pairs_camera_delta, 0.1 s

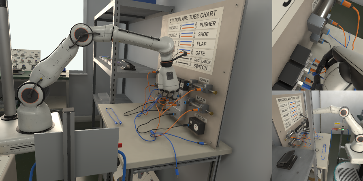R 191 25 1108, -3 56 83, 19 82 -54, 0, tips 25 53 154, 27 78 157, 9 64 88, -14 61 79, -31 60 72. Base. Camera 1311, 8 -97 -24

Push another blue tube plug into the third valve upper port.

position x=+2 y=+0 z=+1 thumb thumb_x=+1 thumb_y=+8 thumb_z=-4 index index_x=+1 index_y=-8 index_z=-4 middle middle_x=+0 middle_y=+0 middle_z=+0 ring ring_x=-1 ring_y=+0 ring_z=+0 little little_x=+1 little_y=+0 little_z=+0 | base forward=+0 left=+0 turn_left=+0.0
